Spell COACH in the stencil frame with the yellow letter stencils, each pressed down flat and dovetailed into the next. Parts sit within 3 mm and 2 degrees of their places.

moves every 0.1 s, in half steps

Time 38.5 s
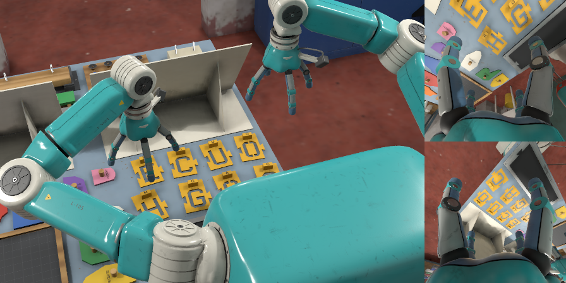C544 R538694495500600500405500470126t500427623i572500623m500572623r428500623e604669498 L461716467500600500595500531126t500573623i573500623m500427623r427500623e416689417

R501498497 L501498497
B500500506
B500500520
R499496498 B500500537
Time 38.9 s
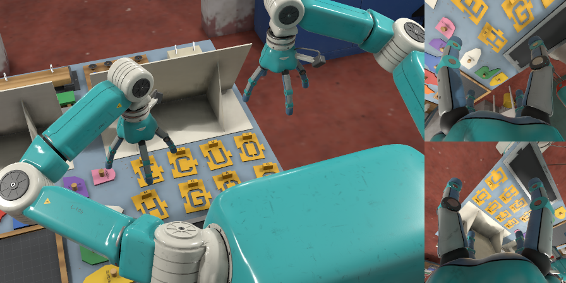C544 R535694495500600500406500466126t500427623i572500623m500572623r428500623e602669500 L459716463500600500594500535126t500573623i573500623m500427623r427500623e416689414

L498496496 B500501545
B500503539
B500505524
hold
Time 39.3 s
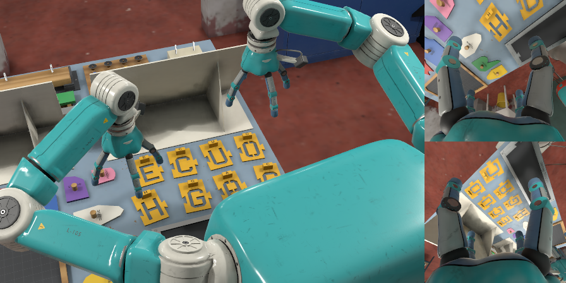C544 R526695493500600500409500458126t500427623i572500623m500572623r428500623e592669504 L453716455500600500590500543126t500573623i573500623m500427623r427500623e415689399

L504496498
hold
R503496496
hold
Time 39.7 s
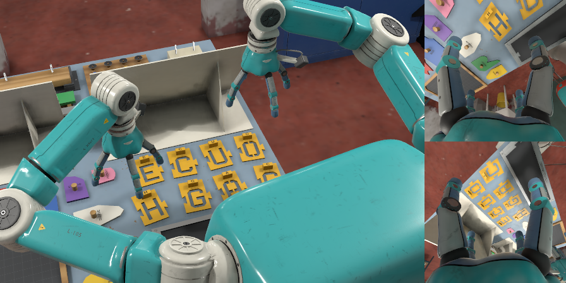C544 R527694492500600500409500458126t500427623i572500623m500572623r428500623e592669504 L454716454500600500590500543126t500573623i573500623m500427623r427500623e415689399

hold
hold
R505526502500486500500t500505500i495500500m500495500r505500500e516502506 L504516513500480500500t500495500i495500500m500505500r505500500e501492506 B500500500
R511556508500470500500t500512500i488500500m500488500r512500500e531504509 L508534530500460500500t500488500i488500500m500512500r512500500e505482511
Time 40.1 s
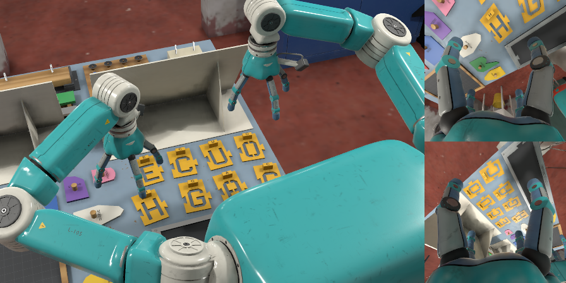C544 R527699493500600500413500451125t500431624i569500624m500569624r431500624e593669505 L454719456500600500585500552125t500569623i569500624m500431624r431500624e416688399

R512574512500456500500t500511500i489500500m500489500r511500500e536502510 L508538536500450500500t500488500i488500500m500512500r512500500e506472513
R513580514500446500500t500509499i490500499m500490499r510500499e531510509 L506536535500444500500t500491500i489500500m500511500r511500500e505478515
R512576512500440500500t500506499i490500499m500490499r510500499 L505534529500442500500t500494500i489500500m500511500r511500500e507496519
R512572512500438500500t500505500i489500500m500489500r511500500 L506532526500442500500t500495500i489500500m500511500r511500500
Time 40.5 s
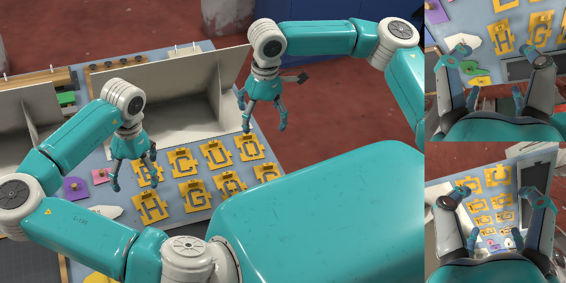C544 R530716496500600500440500420098t500443623i555500623m500555623r445500623e599673507 L455728464500600499556501583098t500557624i554500624m500446624r446500624e417685403

R512570512501438502500t500505500i488500500m500488500r512500500 L506528526500442500500t500495500i489500500m500511500r511500500
R511568510501438502500t500506500i488500500m500488500r512500500 L506528526502442499500t500494500i489500500m500511500r511500500
R513570509500438500500t500508500i488500500m500488500r512500500 L505530524501442502500t500493500i489500500m500511500r511500500
R514574511500438500500t500509500i488500500m500488500r512500500e518540505 L505530524500442500500t500492500i488500500m500512500r512500500
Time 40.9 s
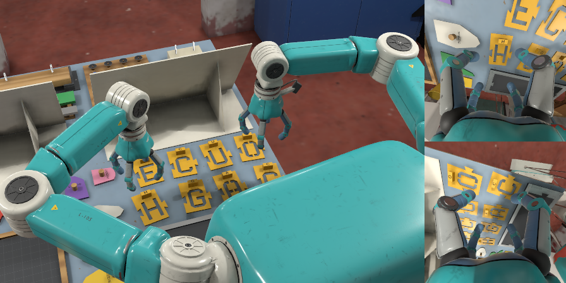C544 R532733499500600500483500401076t500451623i541500623m500541623r459500623e603684509 L456735470500600500515500599077t500549624i541500624m500459624r459500624e419688408

R515580513500440500500t500509500i488500500m500488500r512500500 L507534523500444500500t500491500i488500500m500512500r512500500
R513580514501446502500t500508500i488500500m500488500r512500500 L506538522500444500500t500491500i488500500m500512500r512500500
R512572512501464502500t500512500i490500500m500490500r510500500e513548500 L504544522500442500500t500489500i489500500m500511500
R511554510500480500500t500512500i495500500m500495500r505500500e515542499 L504548522500444500500t500488500i494500500m500506500r506500500
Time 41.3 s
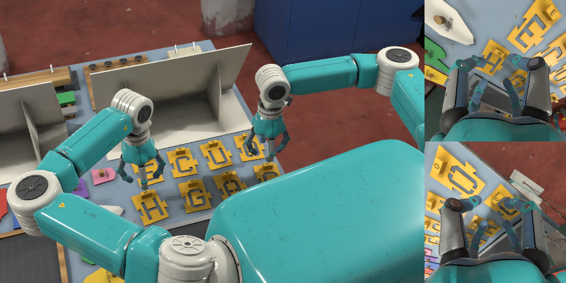C544 R535750502500600500516500401051t500464623i528500623m500528623r472500623e606693510 L457744475500600499472501596051t500537624i528500624m500472624r471500624e421693412

R506528504t500512500i496500500m500496500r504500500 L504548518501458502500t500487500i496500500m500504500r505500500
Rt500502499i494500498m500494498r506500498 L504540513503476501500t500496499i493500498m500507498r507500498
R501496497t500509496i482500493m500482493r518500493 L503524505502490499500t500490496i483500493m500517493r518500493
Rt500502500i498500500m500498500r502500500 L500508500500496500500t500496499i496500499m500504499r504500499
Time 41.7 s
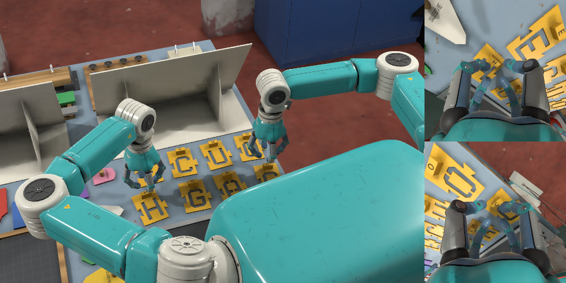C544 R536752502500600500518500402030t500474621i517500620m500517620r483500620e607696509 L457752478500600500457500590028t500525621i517500620m500483620r483500620e423698414

Rt500509498i491500497m500491497r509500497 L502498499t500491498i493500497m500507497r507500497
Rt500498502i509500503m500509503r491500503 Lt500503502i507500503m500493503r493500503
Rt500499501 Lt500502502i508500503m500492503r492500503
Rt500498502
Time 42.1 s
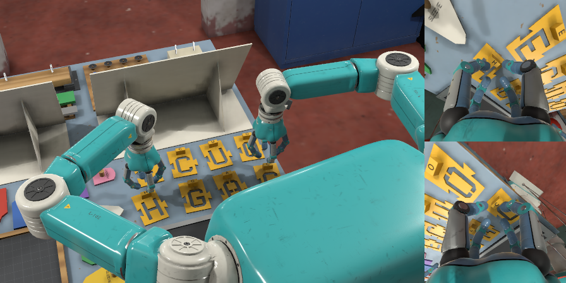C544 R536752502500600500518500402035t500475622i523500622m500523622r477500622e607696509 L457752478500600500457500590034t500525623i522500623m500478623r478500623e423698414

L501494497
R501494497 L501492497i502500500m500498500
Lr499500500
hold
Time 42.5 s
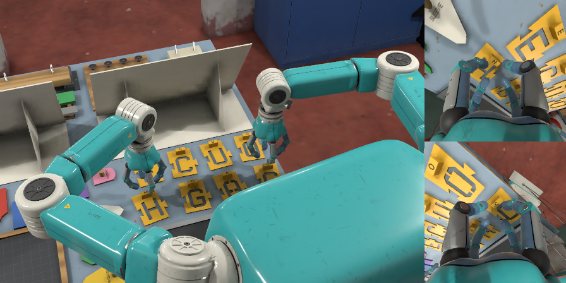C544 R536752502500600500518500402037t500475623i525500623m500525623r475500623e607696509 L457751478500600500457500590036t500525624i525500623m500475623r475500623e423698414

hold
R502512499 L497512499
R504528500503500501500 L495526498
R505534497 L495532498
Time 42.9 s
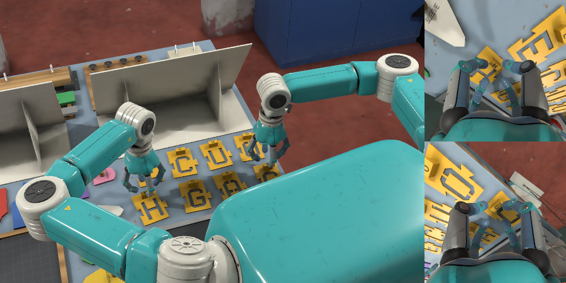C544 R536756502500600501518501402037t500475623i525500623m500525623r475500623e608698509 L456755478500600500457500590036t500525624i525500623m500475623r475500623e423699414

R504534498 L497530499
R502528499 L499526498
R502520499 L499518498
R501510497 L501508497
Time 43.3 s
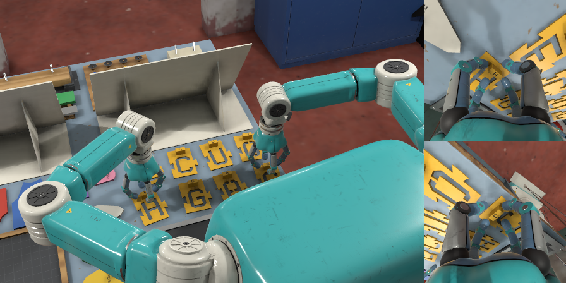C544 R537762502500600500518500402037t500475623i525500623m500525623r475500623e608701509 L456761478500600500457500590036t500525624i525500623m500475623r475500623e424702413

hold
L502498499
hold
Rt500505500i497500500m500497500r503500500 Lt500495500i496500500m500504500r505500500
R502498499i496500500m500496500r504500500 L501498497t500494500i495500500m500505500
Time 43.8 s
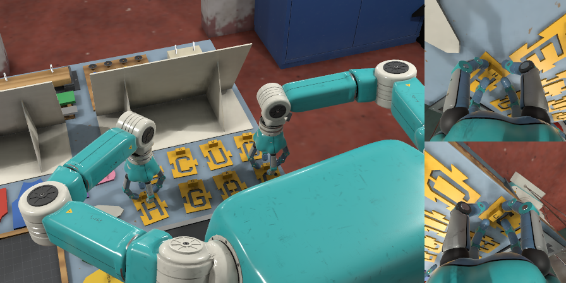C544 R536762502500600501518501402033t500477623i524500623m500524623r476500623e608702509 L456761478500600500457500590032t500522624i523500623m500477623r477500623e424702414

Rt500505500i496500500m500496500r504500500 L501500497t500494500i495500500m500505500r505500500
R502500499t500505500i496500500m500496500r504500500 L501500497t500494500i495500500m500505500r506500500
Rt500505500i496500500m500496500r504500500 Lt500494500i495500500m500505500r506500500
Rt500505500i496500500m500496500r504500500 Lt500494500i495500500m500505500r506500500
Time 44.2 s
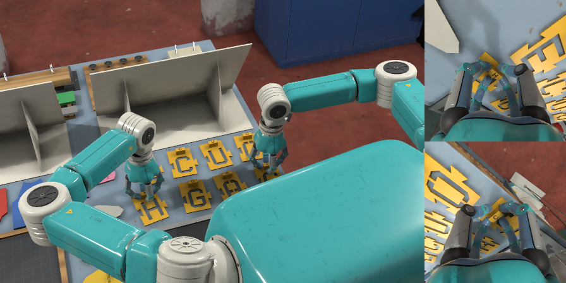C544 R537762502500600501518501402022t500484623i519500623m500519623r481500623e608702509 L456762478500600500457500590019t500515624i519500624m500482623r482500624e424703413

Rt500505500i496500500m500496500r504500500 L501498497t500494500i500500499m500505500r501500500
Rt500505500i500500501m500496500r500500501 Lt500494499i500500499m500505500r500500499
Rt500505500i501500500m500495500r499500500 Lt500494500m500505500
Rt500505499m500495500 Lt500500499m500506500
